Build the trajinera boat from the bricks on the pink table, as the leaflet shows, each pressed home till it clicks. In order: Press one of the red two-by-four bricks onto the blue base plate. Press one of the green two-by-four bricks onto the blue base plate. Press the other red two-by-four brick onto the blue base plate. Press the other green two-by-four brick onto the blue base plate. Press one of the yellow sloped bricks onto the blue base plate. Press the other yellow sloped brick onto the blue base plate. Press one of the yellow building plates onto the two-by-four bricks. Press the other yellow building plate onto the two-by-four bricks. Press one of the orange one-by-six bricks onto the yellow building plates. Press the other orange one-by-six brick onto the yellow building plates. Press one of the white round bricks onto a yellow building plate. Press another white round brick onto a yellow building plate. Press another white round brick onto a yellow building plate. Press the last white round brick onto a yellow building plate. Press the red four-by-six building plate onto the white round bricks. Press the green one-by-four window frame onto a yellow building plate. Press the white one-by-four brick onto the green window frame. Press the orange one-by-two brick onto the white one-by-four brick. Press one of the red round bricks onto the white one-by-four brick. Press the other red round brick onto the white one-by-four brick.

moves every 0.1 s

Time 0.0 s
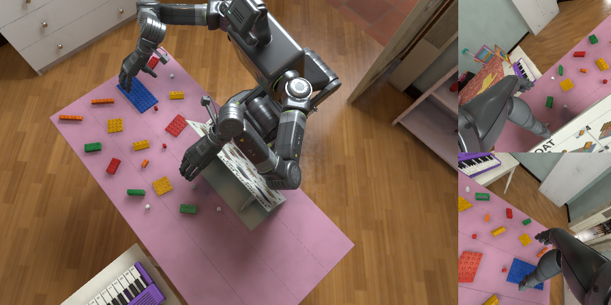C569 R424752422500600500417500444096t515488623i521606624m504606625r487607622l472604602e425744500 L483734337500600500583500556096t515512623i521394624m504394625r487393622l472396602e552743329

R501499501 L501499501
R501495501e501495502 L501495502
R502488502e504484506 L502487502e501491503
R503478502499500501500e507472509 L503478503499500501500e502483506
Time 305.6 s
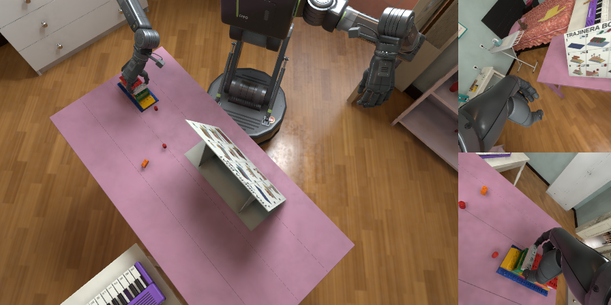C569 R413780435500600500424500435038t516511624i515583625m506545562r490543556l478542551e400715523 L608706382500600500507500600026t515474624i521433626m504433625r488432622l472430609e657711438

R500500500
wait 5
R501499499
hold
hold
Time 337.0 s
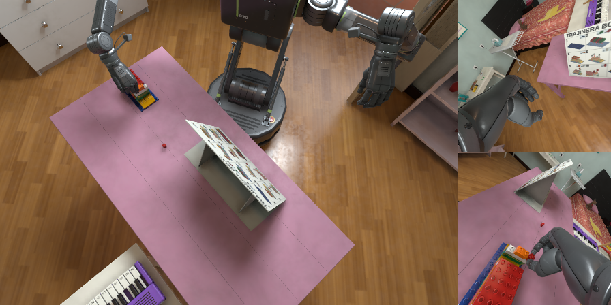C569 R409779431501600500566500425003t516533624i516559625m507545563r489543556l478542551e400715522 L608706382500600500507500600026t515474624i521433626m504433625r488432622l472430609e657711437

R501500499
R502500501
hold
R501501501
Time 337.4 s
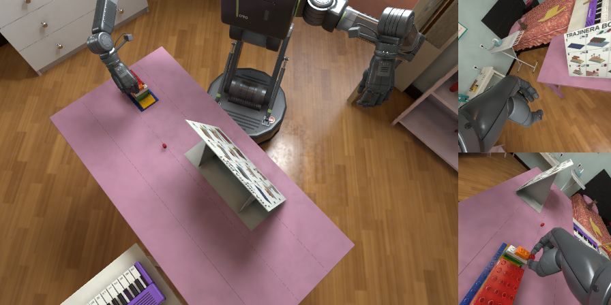C569 R409779431500600500566500425003t515533624i516559625m507545563r489543556l478542551e400715522 L608706382500600500507500600026t515474624i521433626m504433625r488432622l472430609e657711437

R500502500
R500503500
hold
hold
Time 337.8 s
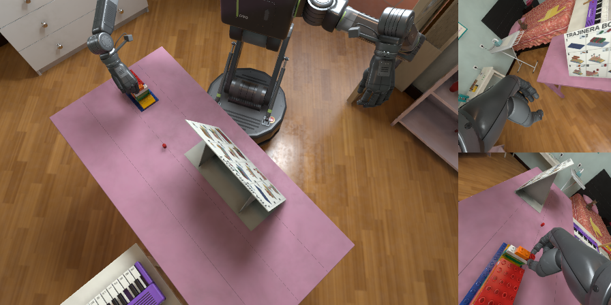C569 R409779431500600500566500425003t515533624i516559625m507545563r489543556l478542551e400715522 L608706382500600500507500600026t515474624i521433626m504433625r488432622l472430609e657711437

hold
Rt502515496i502487496
R500503500t502516495i502486495
R500504501i503485495
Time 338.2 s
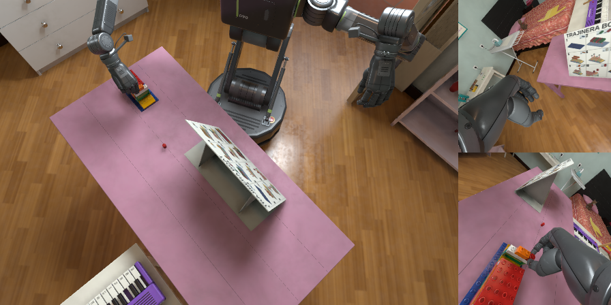C569 R409780431500600500566500425003t515534624i516559625m507545563r489543556l478542551e400715522 L608706382500600500507500600026t515474624i521433626m504433625r488432622l472430609e657711437

R500505501
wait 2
R500503501t501512496i501489496
R500501501t500504499i500496499
Rt500499500i500501500
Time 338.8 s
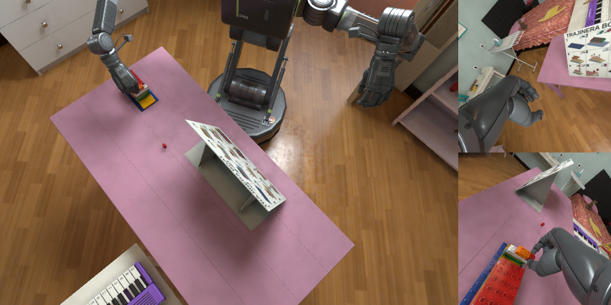C569 R409780431501600500566499425004t515533624i516559625m507545563r489543556l478542551e400715522 L608706382500600500507500600026t515474624i521433626m504433625r488432622l472430609e657711437

R500501500t500499500i500501500
Rt500498500i500502500
Rt500498500i500502500
Rt500495500i500506500m500500502r500499501l500499501
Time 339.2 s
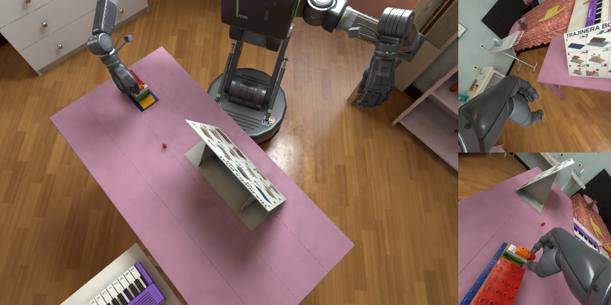C569 R409780431501600500566500425008t515531624i516562625m507545563r489543556l478542551e400716522 L608706382500600500507500600026t515474624i521433626m504433625r488432622l472430609e657711437

Rt500492500i499508500m500499506r500499502l500500503
Ri499507500m500498507r500498506l500499503
Rm499499507r500499504l501498506
Rt500499500m499500506r500499507
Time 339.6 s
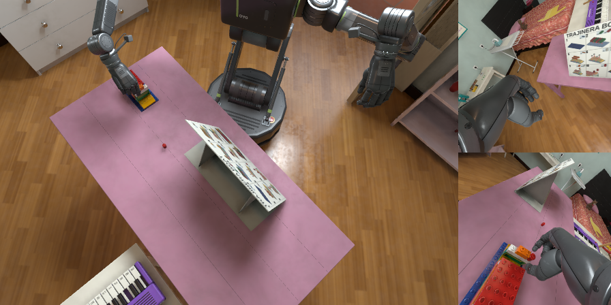C569 R409780431501600500566500425018t515523624i515570625m506543571r490541561l478540556e400715522 L608706382500600500507500600026t515474624i521433626m504433625r488432622l472430609e657711437

R500497501l500500503
R500491501r500499503l500500502
R501483497r500500501
R505475487500503500500
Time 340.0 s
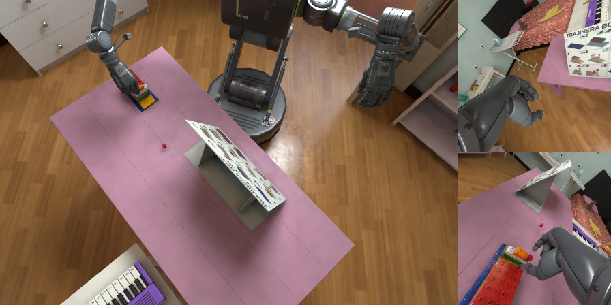C569 R409776431500600500565500424019t515523624i515570626m506543574r490540566l478539559e400715522 L608705382500600500507500600026t515474624i521433626m504433625r488432622l472430609e657711437

R509473475500507500500l501500501
R514480463500511500500e499491472
R518490454500514500500
R521496450500515501500
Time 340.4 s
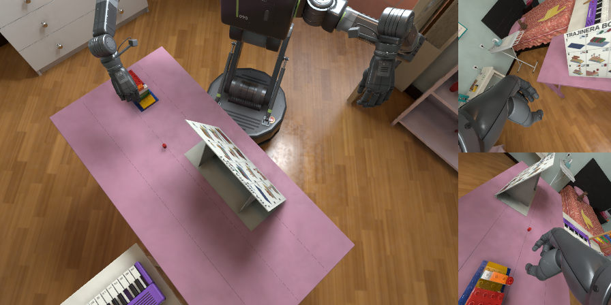C569 R415770415501600500553500415018t515523624i515570626m506543574r490540566l479539560e399712513 L608706382500600500507500600026t515474624i521433626m504433625r488432622l472430609e657712437

R523499451500516501500
R526500452499516500500
R528501454499517500500
R530503455499517500500e513489455
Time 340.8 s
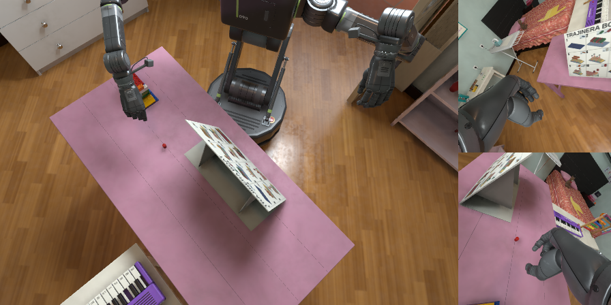C569 R425770396500600501533500405018t515523624i515570626m506543574r490540566l479539560e402710496 L608706382500600500507500600026t515474624i521433626m504433625r488432622l472430609e657712437

R532507457500517500500
R534512460500517501500
R532520466499516501500
R524530477499511501500
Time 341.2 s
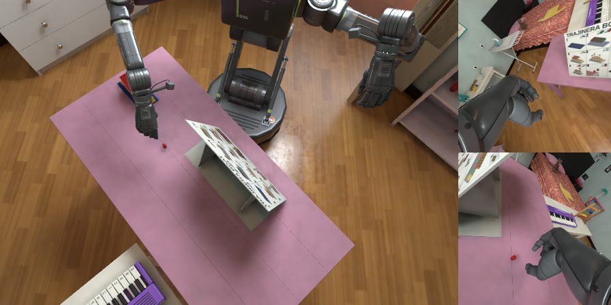C569 R438776381500600501511501401018t515523624i515570626m506543574r490540566l479539560e409707478 L608706381500600500507500600026t515474624i521433626m504433625r488432622l472430609e657711437

R514537488499507500500
R506537496e507514487
R501530500
R499520501
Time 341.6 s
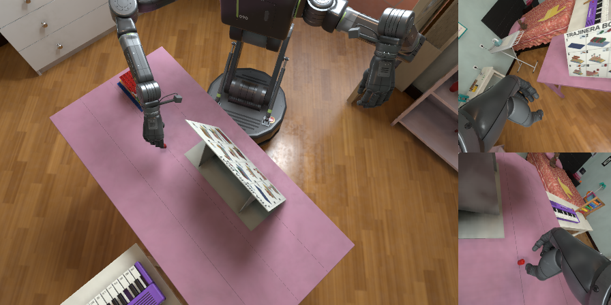C569 R441790379500600501507501400018t515523624i515570626m506543574r490540566l479539560e413712471 L608706382500600500507500600026t515474624i521433626m504433625r488432622l472430609e657711437

R499512501
R500505501
R500502501
hold
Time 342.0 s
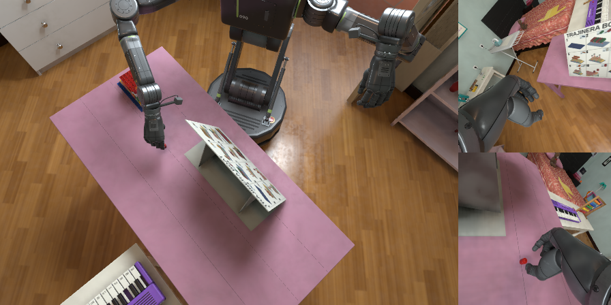C569 R440792378500600500507500400018t515523624i515570626m506543574r490540566l479539560e413714471 L608706382500600500507500600026t515474624i521433626m504433625r488432622l472430609e657711437

hold
R500499501
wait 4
R499499502
hold
hold
hold
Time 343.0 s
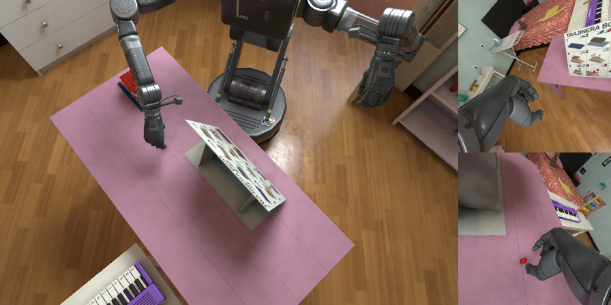C569 R440792379500600500507500400018t515523624i515570626m506543574r490540566l479539560e413714471 L608706382500600500507500600026t515474624i521433626m504433625r488432622l472430609e657711437

R499504502
R498511503500501500500
R498517504
R499518503
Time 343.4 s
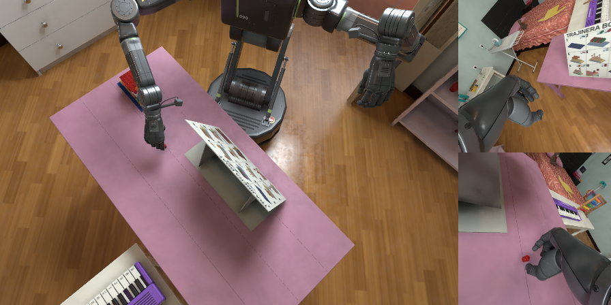C569 R440797379500600500506500400018t515523624i515570626m506543574r490540566l479539560e413716471 L608706382500600500507500600026t515474624i521433626m504433625r488432622l472430609e657711437

R499516502
R499512501
R500507501
R500503501
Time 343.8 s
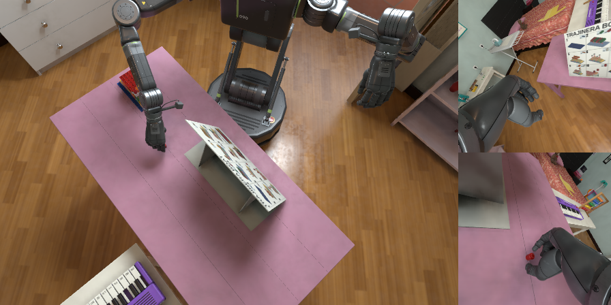C569 R440802379500600500506500400018t515523624i515570626m506543574r490540566l479539560e413719470 L608706382500600500507500600026t515474624i521433626m504433625r488432622l472430609e657711437

hold
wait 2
Rt500505500i500495500
hold
Ri500495500
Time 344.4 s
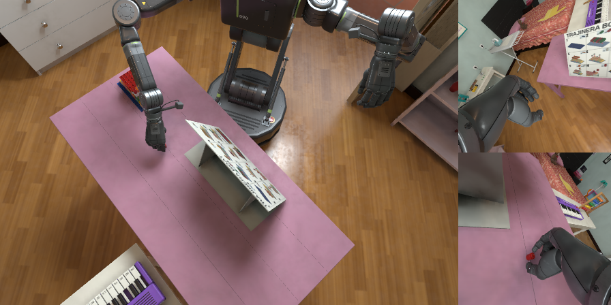C569 R440802380500600500506500400013t515527624i516567626m506543574r490540566l479539560e413719470 L608706382500600500507500600026t515474624i521433626m504433625r488432622l472430609e657711437

Rt500504500i500495500
Rt500504500i500495500
Rt500504500i500494500
Rt500504500i500494500
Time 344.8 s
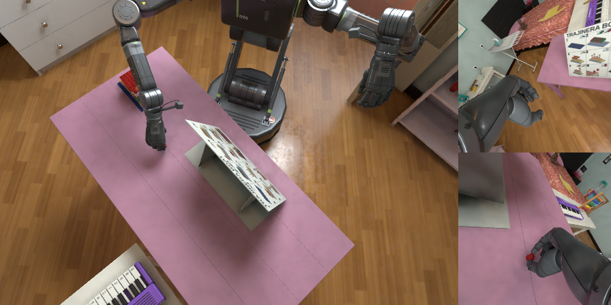C569 R440802380500600500506500400006t515531624i516561626m506543574r490540566l479539560e413719470 L608706382500600500507500600026t515474624i521433626m504433625r488432622l472430609e657711437

Rt500504500i501494500
Rt500502499i500496499
Rt500506498i501493497m500500498r500500498l500500498
R500497501m500500497r500500497
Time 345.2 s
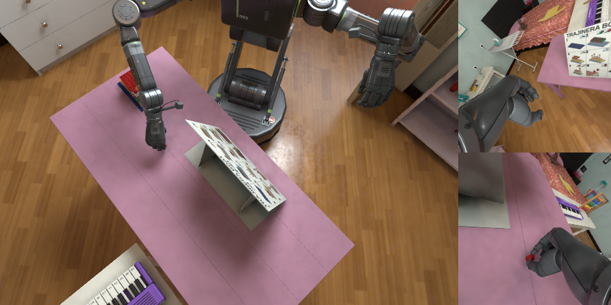C569 R440802380500600500506500400004t515532624i516558626m506544573r490540565l479539559e413719470 L608706382500600500507500600026t515474624i521433626m504433625r488432622l472430609e657711437

R500491501t500509498i501493498m500500497l501500497e500493500
R500481501t501509498m500500497r500500497e498488502
R499471501t501508498m500500497r500500497l501500498e497484504
R499474501m500500497l500500498
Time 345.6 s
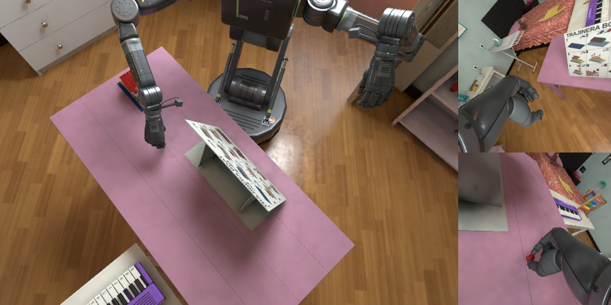C569 R440796380500600500506500400003t515533624i516559626m506544570r490540562l479539556e413716471 L608706382500600500507500600026t515474624i521433626m504433625r488432622l472430609e657711438

R500484500m500500497r500501497l500500498
R500496501
Rm500500498l500501498
hold
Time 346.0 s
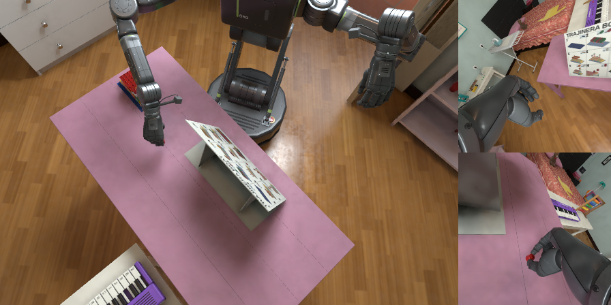C569 R440792380500600500506500400004t515533624i516559626m506544567r490541559l479540554e412714472 L608706381500600501507500600026t515474624i521433626m504433625r488432622l472430609e657711438

R500497501
R499491501
R499484502
R497471505500498500500
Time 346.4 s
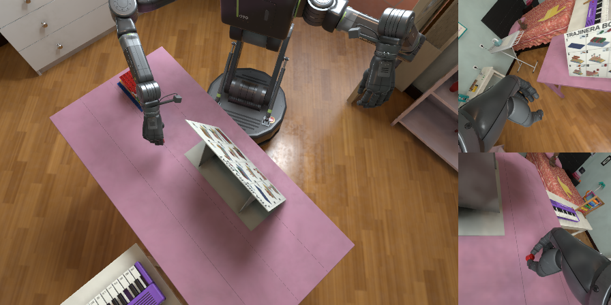C569 R440789380500600500506500400004t515533624i516559626m506544566r490541559l478540553e412712473 L608706382500600500507500600026t515474624i521433626m504433625r488432622l472430609e657711438

R494461510500497500500
R488456517500494500500e488481524
R484459526500491499500e485484533
R479466534500487499500
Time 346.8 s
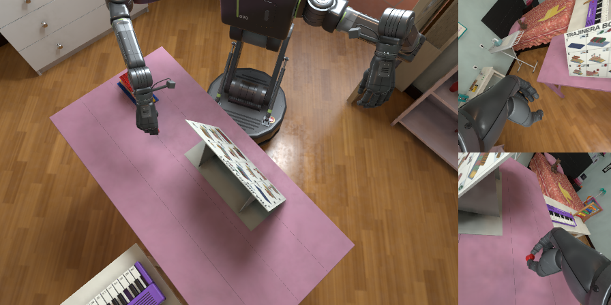C569 R436774386500600500514500401004t515533624i516559626m506544566r490541559l478540553e407706482 L608706382500600500507500600026t515474624i521433626m504433625r488432622l472430609e657711437

R478474541500485500500
R478484546500484500500
R479490549500484500500
R481496551501484499500
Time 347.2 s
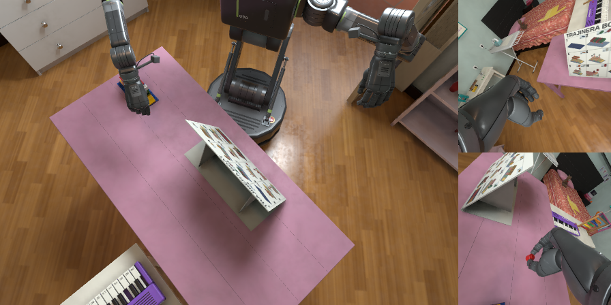C569 R427766403500600499534499406004t515533624i516559626m506544566r490541559l478540553e401707500 L608706382500600500507500600026t515474624i521433626m504433625r488432622l472430609e657711437

R483499552501484499500
R486500553501484500500
R488500553501485500500
R490501551501486500500
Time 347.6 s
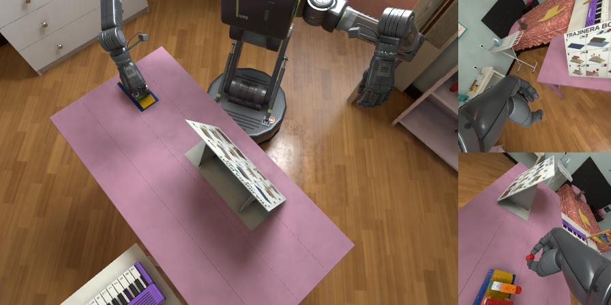C569 R421766423500600499554500416004t515533624i516559626m506544566r490541559l478540553e399711519 L608706382500600500507500600026t515474624i521433626m504433625r488432622l472430609e657711437

R492503546500487499500
R495508536501490499500
R497512525501493500500
R498513513501496500500
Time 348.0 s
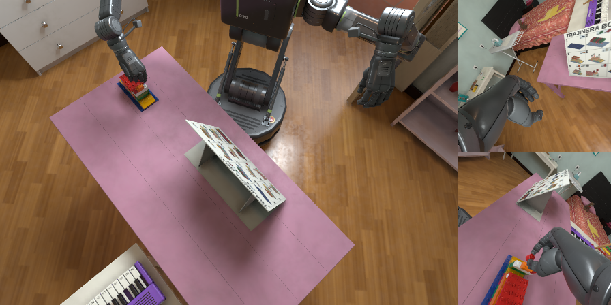C569 R419768438500600499565499424004t515533624i516559626m506544566r490541559l478540553e401714531 L608705382500600500507500600026t515474624i521433626m504433625r488432622l472430609e657711437

R499512505
R500507501
R500503500
R500501500
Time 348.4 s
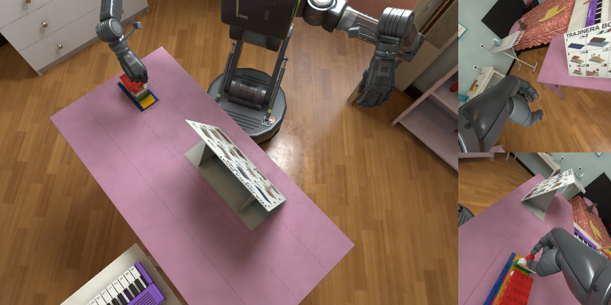C569 R419772439500600500566500425004t515533624i516559626m506544566r490541559l478540553e401714532 L608706382500600500507500600026t515474624i521433626m504433625r488432622l472430609e657711437

hold
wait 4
R500499499
hold
hold
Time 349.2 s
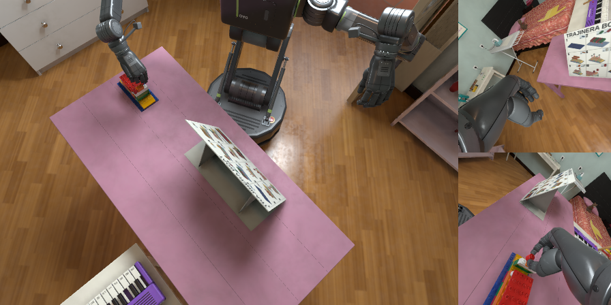C569 R419772439500600500566500425004t515533624i516559626m506544566r490541559l478540553e401714532 L608706382500600500507500600026t515474624i521433626m504433625r488432622l472430609e657711437

hold
R501503500
R500506501
R500509501
R499511500
